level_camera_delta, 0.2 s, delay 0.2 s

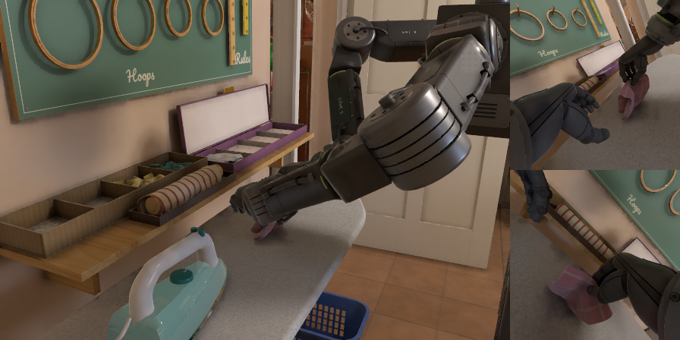R 63 386 993, -34 93 17, -83 -38 41, 0, tips 14 36 103, 16 48 106, 3 48 105, -11 42 102, -24 44 92. L 4 370 852, 5 85 52, 43 45 -78, 40, tips 12 -13 105, 18 -65 106, 3 -66 106, -11 -66 102, -23 -68 92. Base. Camera 1366, 0 30 95, 100 0 0

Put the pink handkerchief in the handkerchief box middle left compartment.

R492475505502500504500t501515493i500488496m501495498r500500500l500500500 L501496495504501502501t500500500i500500500r500500500l500500500 B500500500
